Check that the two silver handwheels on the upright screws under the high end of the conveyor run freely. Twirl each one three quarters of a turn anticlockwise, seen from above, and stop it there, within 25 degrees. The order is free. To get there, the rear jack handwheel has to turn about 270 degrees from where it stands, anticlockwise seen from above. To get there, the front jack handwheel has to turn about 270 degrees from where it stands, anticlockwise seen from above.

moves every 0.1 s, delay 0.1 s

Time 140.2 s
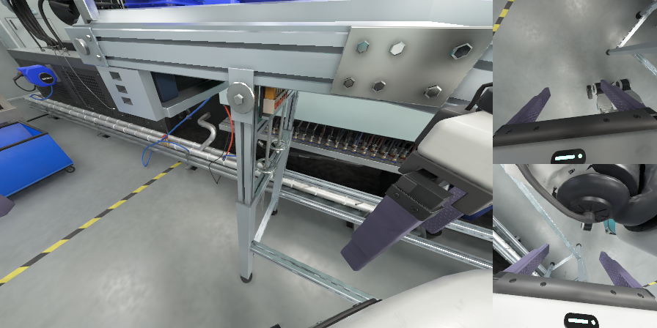C540 R550557278500600500406500467128e620491252 L390557284500600500594500533128e379500210

hold
R500501500 L500501500
R500505500e500505500 L500505500e500505500
R500509500e500510500 L500510500e500510500
R500513500e500514500 L500514500e500514500
R500517500e500517500 L500517500e500517500
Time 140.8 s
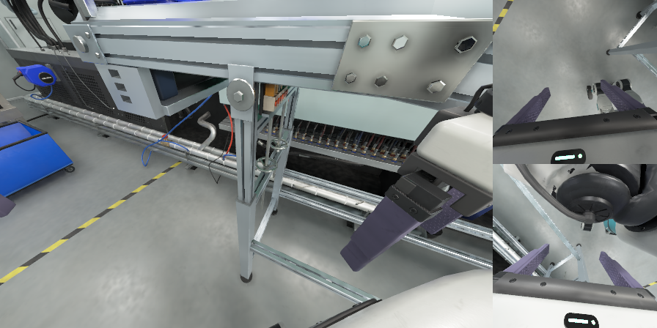C540 R550557278500600500406500467128e620491252 L390557284500600500594500533128e379500210

R500522500e500520501 L500521500e500520500
R500526500e501522501 L500525500e499522500
R500524500e501521501 L500525500e499522500
R500521500e500520500 L500521500e500520500
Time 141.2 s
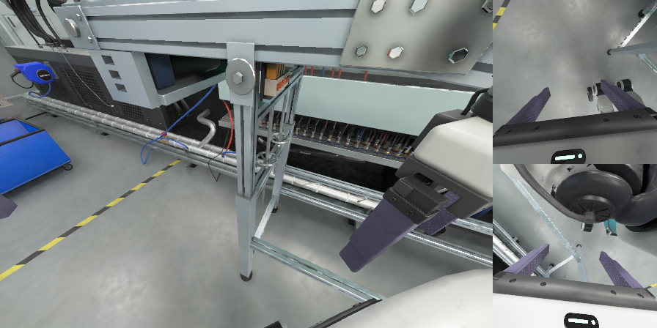C540 R550558278500600500406500467128e620491252 L390558284500600500594500533128e378501210

R500519500e500520500 L500519500e500520500
R500520500e500520500 L500519500e500520500
R500519500e500520500 L500519500e500520500
R500520500e500520500 L500520500e500520500
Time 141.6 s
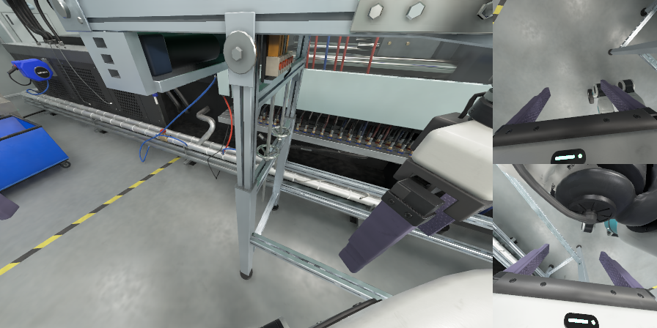C540 R550558278500600501406500467128e620493252 L390558284500600500594500533128e378502210

R500519500e500520500 L500520500e500520500
R500520500e500520500 L500521500e500520500
R500520500e500520500 L500520500e500520500
R500519500e500520500 L500519500e500519500
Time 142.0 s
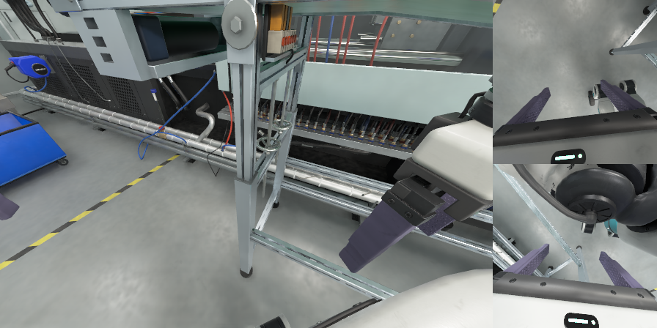C540 R550558278500600500406500467128e620493252 L390559284500600500594500533128e378502210

R500518500e500519500 L500518500e500519500
R500518500e500519500 L500518500e500519500
R500520500e500519500 L500520500e500519500
R500520500e500519500 L500519500e500519500
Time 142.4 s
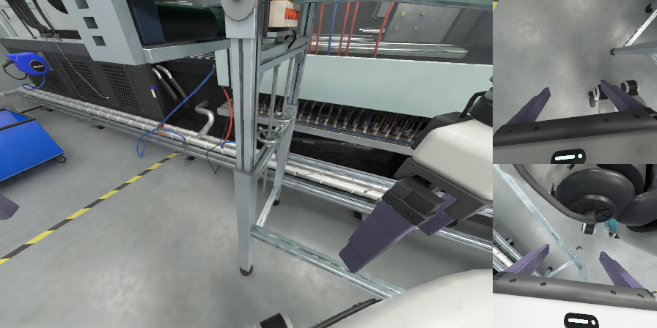C540 R550558278500600500406500467128e620492252 L390558284500600500594500533128e378501210

R500518500e500519499 L500518500e500519500
R500519500e500519499 L500518500e500519500
R500519500e500519500 L500519500e500519500
R500519500e500519500 L500519500e500519500
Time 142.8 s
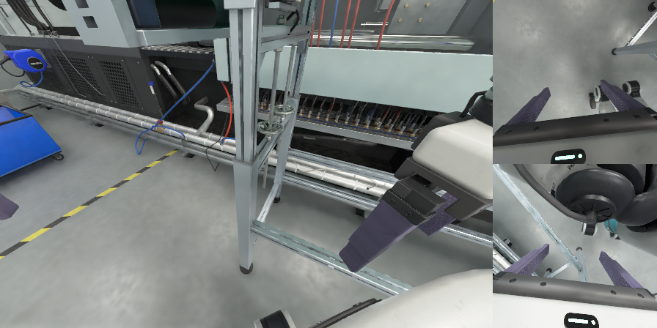C540 R550558278500600500406500467128e620492252 L390558284500600500594500533128e378502210

R500519500e500520500 L500520500e500520500
R500521500e500520500 L500521500e500520500
R500519500e500520500 L500519500e500519500
R500519500e500520500 L500519500e500519500
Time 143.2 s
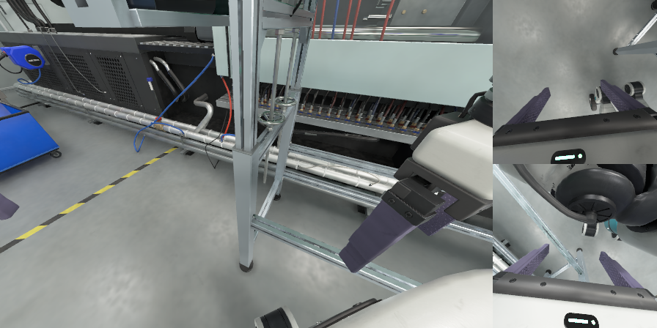C540 R550558278500600500406500467128e620493252 L390559284500600500594500533128e378502210

R500518500e500520500 L500518500e500519500
R500515500e499519499 L500515500e501518500
R500511500e499515498 L500510500e501514500
R500506500e499508499 L500506500e501508500
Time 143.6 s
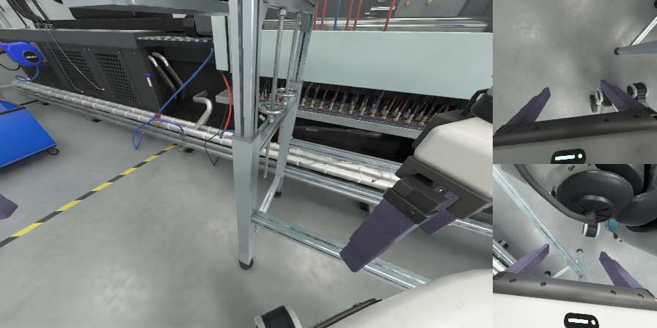C540 R550557278500600500406500467128e620492252 L390557284500600500594500533128e379501210

L500502500
hold
hold
hold
R506501501499502500500
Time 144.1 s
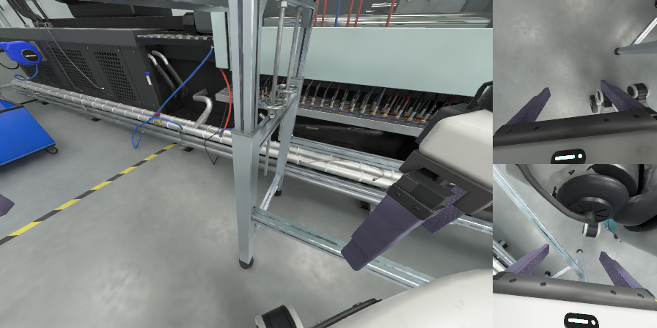C540 R550556278500600500406500467128e620491252 L390556284500600500594500533128e379500210

R514502503498505499500
R526504507496510499500
R536505510494516499500e522536503
R543508515492521499500e522541501
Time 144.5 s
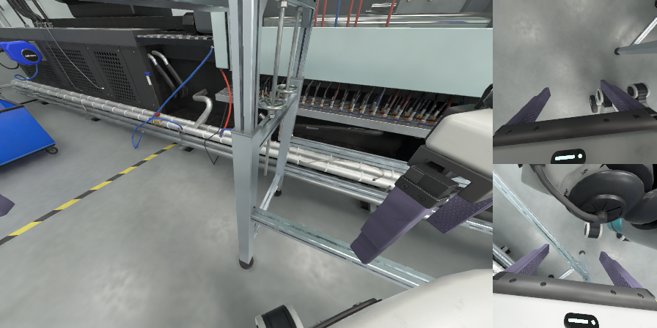C540 R558557280500600496402499478128e627502253 L390557284500600500594500533128e379500210

R544511520491524498500e516532496
R538515524490527498500e504507488
R531517527490529499500e497492490
R523518531490529501500e497493503
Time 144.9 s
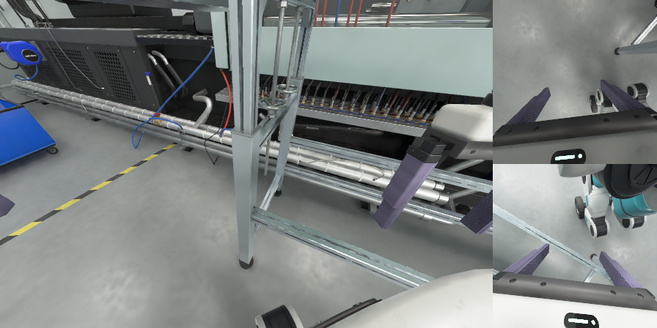C540 R573562288497598483401499510128e631510251 L390556284500600500594500533128e379500210

R514519534491529502500
R503519536492530503500
R495518538493530503500
R488517541494530505500
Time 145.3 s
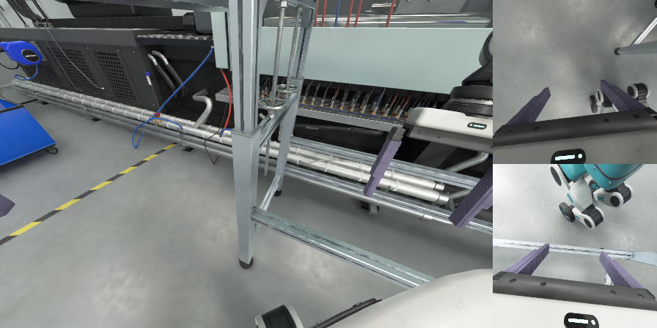C540 R579570302483595472415500552128e631510256 L390557284500600500594500533128e379500210

R482515542494530506500e499513526
R477512543495530506500e500519524
R473509545497530507500e500523522
R469505545498530508500
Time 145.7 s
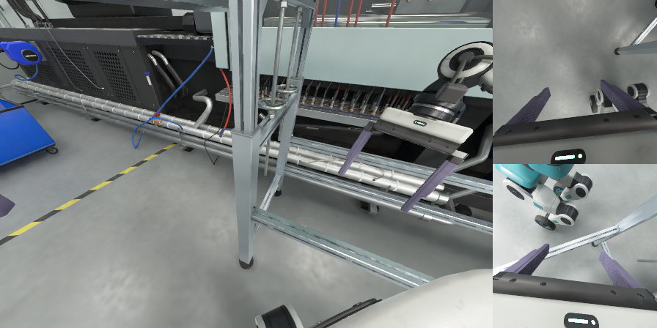C540 R571577321461589476450501587128e630519271 L390557284500600500594500533128e379500210

R467501545498530508500
R466496545499531507500
R465491545500531507500
R465484545502531508500
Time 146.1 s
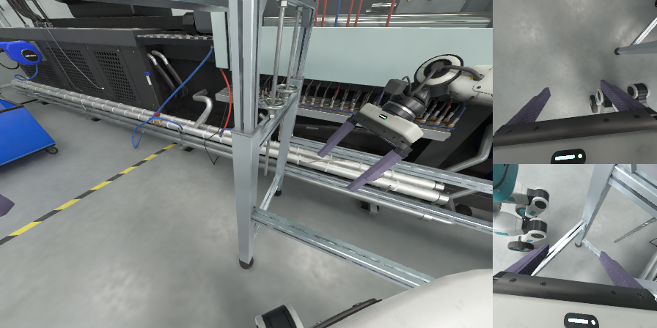C540 R557577340445583495493502600128e628519277 L390556284500600500594500533128e379500210

R466479544503531508500e490476504
R467471542503531508500
R470466540503531507500
R475464534504527506500
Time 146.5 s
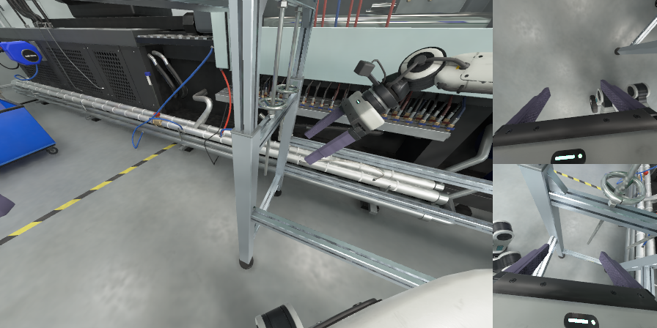C540 R543567358441577523538501593128e621506279 L390557284500600500594500533128e379500210

R480465526504522505500
R487473518503516503500
R493483511502510502500
R497492505
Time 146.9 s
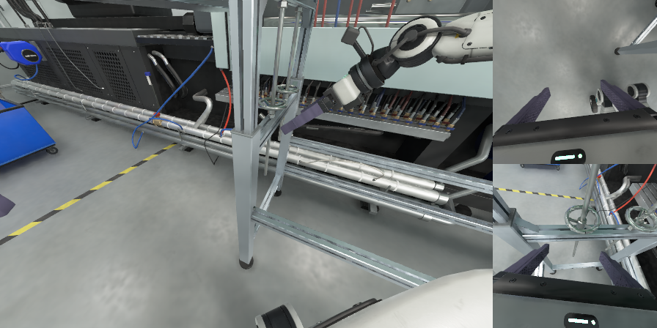C540 R536554368447573543563500578128e613493278 L390557284500600500594500533128e379500210

R499497501
R499499500
hold
hold
